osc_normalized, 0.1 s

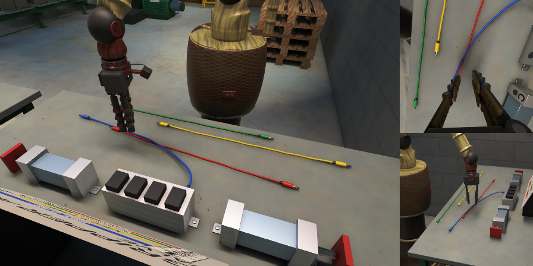R 499 -358 84, 1 1 -100, 100 -7 1, 32. Camera 1090 -160 518, -78 3 -63, 3 100 2

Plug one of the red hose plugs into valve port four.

[-0.072, -0.075, -0.044, -0.001, 0.000, -0.119, 0.52]
